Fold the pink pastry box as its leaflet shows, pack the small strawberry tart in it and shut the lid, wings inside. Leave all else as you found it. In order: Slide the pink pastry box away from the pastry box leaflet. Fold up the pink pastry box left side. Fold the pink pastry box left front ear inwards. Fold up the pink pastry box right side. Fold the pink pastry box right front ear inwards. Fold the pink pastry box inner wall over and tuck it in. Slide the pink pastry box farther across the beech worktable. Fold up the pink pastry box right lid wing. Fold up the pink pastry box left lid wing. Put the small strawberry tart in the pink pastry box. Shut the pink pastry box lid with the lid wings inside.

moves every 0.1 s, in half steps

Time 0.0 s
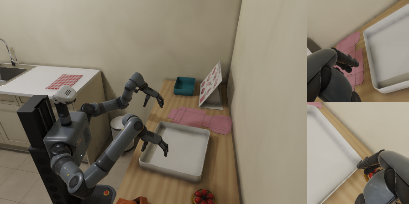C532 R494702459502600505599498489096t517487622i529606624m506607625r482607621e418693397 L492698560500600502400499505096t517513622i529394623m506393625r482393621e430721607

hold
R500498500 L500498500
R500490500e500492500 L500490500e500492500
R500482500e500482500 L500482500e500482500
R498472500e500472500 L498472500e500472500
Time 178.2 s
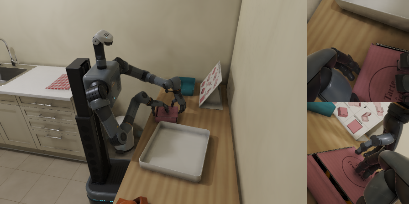C532 R504735592520597511595478522082t517496623i528594625m506594625r483594621e439718500 L534730597473593525428463559055t517488624i527416625m506418625r484418621e474694670

Rt500506501 Li500504499
Li500505499
Rt499507501
hold
Rt499508501 Li500505500
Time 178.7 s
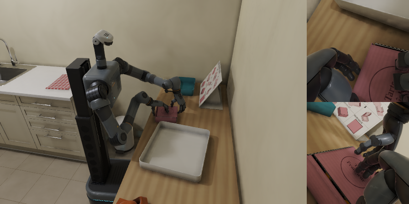C532 R504735592520597511595478522081t517497623i528594625m506594625r483594621e439718500 L534730597473593525428463559055t517488624i527417624m506418625r484418621e474694670

L496500499
R502502498t500508501 L492500499
R504504499t500508501 L490500500i500505501
R504506499 L488500500
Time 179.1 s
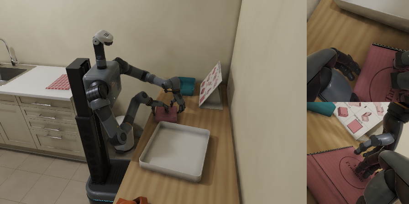C532 R504735592520597511595478522080t517498623i528594625m506594625r483594621e439718500 L533730597473593525428463558055t517488624i527417625m506418625r484418621e473694670

Rt500509501 L488502500
R504504499
Rt500510501 L492504499i499508500
Rt500511501 Li499509499
hold
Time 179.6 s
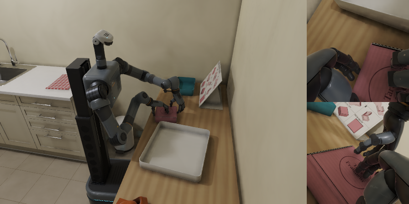C532 R504736592519597511595479522081t517497623i528594625m506594625r483594621e439718500 L532730598473593525427463558055t517489624i527415625m506418625r484418621e472694671

Rt499512501 Li499510499
Rt499513502
L498502498i499510500
Rt499514502 L517500495i499511500
R504500499 L533494496
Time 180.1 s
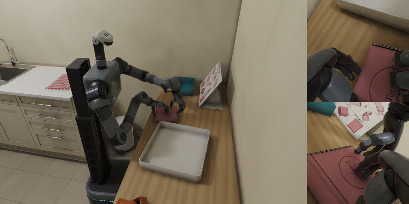C532 R504736592520597511595478522079t516499624i528594625m506594625r483594621e439718501 L534730598473593525428463558053t517489624i527419625m506418625r484418621e473694670

R498490498t500512501 L529478499
R493472495e505494495 L517460505i500503499
R490452488t500502499e511492494 L507442516i500498500
R492448486t500493499e513494496 L501440516i501493500
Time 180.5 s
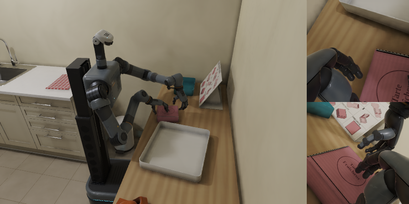C532 R503730591520597511595478522067t517510625i528594625m506594625r483594621e440717500 L538722599472593525428462559050t517489624i526426624m506418625r484418621e477691669

R496470491t500490499 L500464510i501493500
Rt500491499
R500500500 Li500498500
hold
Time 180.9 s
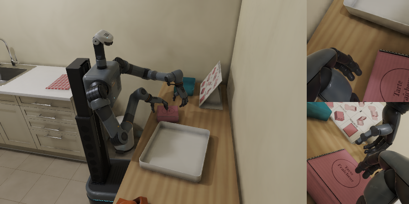C532 R502726590520597511595478522077t516500623i528594625m506594625r483594621e441717499 L538718600472593525428462559054t517489624i527419624m506418625r484418621e477689670

R499492496t500496500i500503500m500503499r500503500 L499492506t500504500i500496500m500497500r500497500
R502472480t501491500i501509500m500509500r499508500 L498470522498500498500t500509500i501491500m500491500r499491500
R505452460500498502500t501488499i501511499m500512500r499511500 L494450542495500495500t500514500i501486500m500486500r499486500
R512442443499492504500m500509500r499509500 L485444562490500490500t500516500i501484501m500483500r499487500
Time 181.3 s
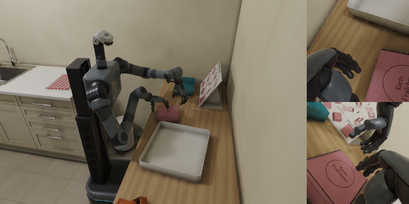C532 R503721586520597511595478523095t517491623i529603624m506603625r482602621e441716497 L538712605474594524428465560071t517497624i528409625m506409625r483409621e476687673

R520442433497488506500i500503499 L473450579485500483500t500516498i501485499m500484500r499484500
R528446424497486508500 L461460589480502476500
R533452421496484509500 L455470589478502474500
R536458423494482509500e509464453 L456474584476502473500
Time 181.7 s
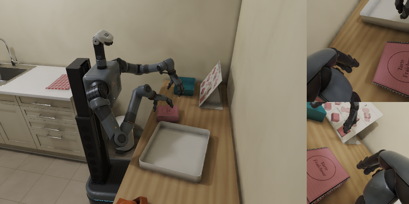C532 R508709570513599511593484533096t517487622i529606623m506607625r482607621e442710488 L531703622491599510424486564096t517512622i529394624m506393625r482393621e456687690

R535464431495484507500 L460476574478502476500
R531472441497488506500 L468482563483502481500
R522480455499490506500 L477488551488500486500
R513488476 L489494528493500493500
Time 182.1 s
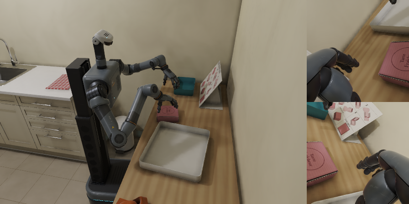C532 R514703557507599510589489543096t517487622i529606623m506607625r482607621e444704481 L524699636507600497425507565096t517513622i529394624m506393625r482393621e434691696

hold
hold
hold
hold
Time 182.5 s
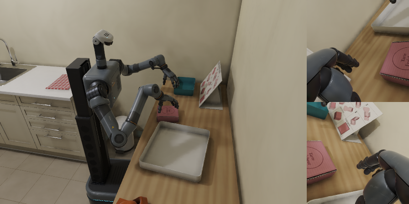C532 R514702556506599510589490544096t517487622i529606623m506607625r482607621e444704481 L524699637508600496425509565096t517513622i529394624m506393625r482393621e433692696

hold
hold
hold
hold
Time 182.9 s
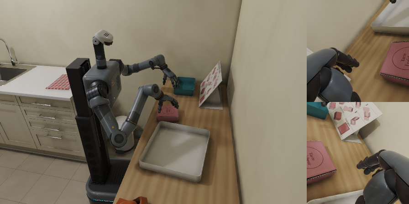C532 R514702556507599510589490544096t517487622i529606623m506607625r482607621e444704481 L524699637508600496425508565096t517513622i529394624m506393625r482393621e433692696

hold
R500500500
hold
hold
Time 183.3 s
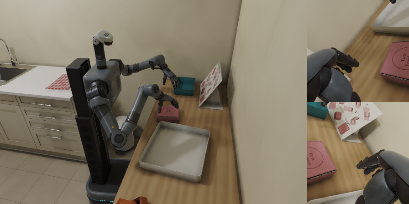C532 R514703556506599510589490544096t517487622i529606623m506607625r482607621e444704481 L524699637507600496425508565096t517513622i529394624m506393625r482393621e433692696

hold
hold
hold
hold
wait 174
done
